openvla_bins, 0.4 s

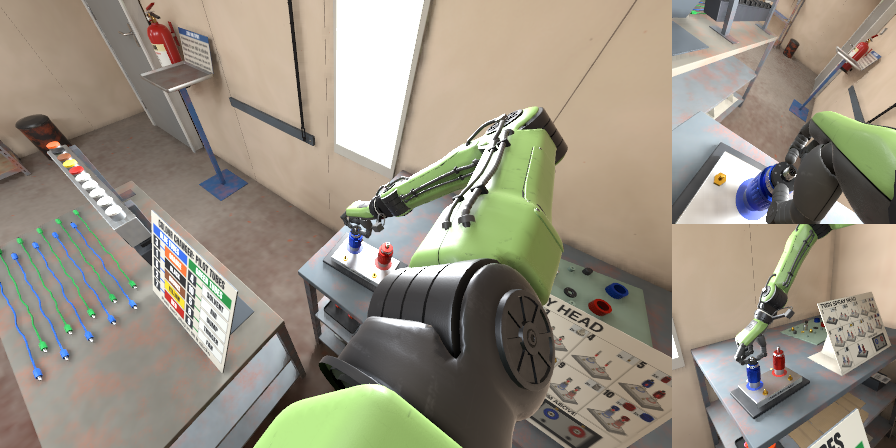R 64 23 833, 0 64 76, -78 -48 41, 16, tips 17 25 107, 18 67 107, 6 45 64, -10 42 57. Base. Head -52 50. Camera 1616, 0 -64 -77

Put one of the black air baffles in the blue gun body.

128 128 129 128 128 128 2 128 128 128 128 128 128 128 128 128 128 128 128 128 128 128 128 128
